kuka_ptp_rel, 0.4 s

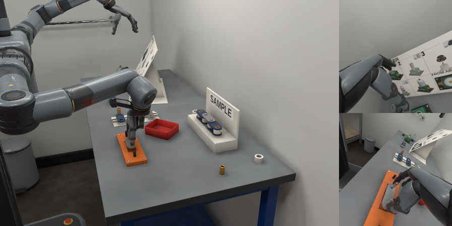R joints -9 83 7 118 114 -75 -51, 407 -345 51, -14 -3 -99, 26 96 -7, 36, tips 18 10 124, 27 82 125, 6 45 63, -14 43 56. L joints 83 88 -57 92 -91 76 -154, 592 281 321, 1 0 -100, -100 0 -1, 96, tips 17 13 122, 29 -106 123, 6 -107 125, -18 -107 121. Torso joints 645. Base. Camera 140 -1280 560, 37 84 -40, 91 -41 -2

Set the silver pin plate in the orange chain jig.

R: PTP_REL {A1 1.69, A2 -0.62, A3 -2.13, A4 -1.10, A5 0.01, A6 -0.81, A7 -1.02}
R: GRIP(21.4)
R: SET_thumb({thumb_x -1.0, thumb_y 0.5, thumb_z -0.2})
L: PTP_REL {A1 0.05, A2 -0.14, A3 -0.03, A4 -0.09, A5 -0.08, A6 0.05, A7 0.02}
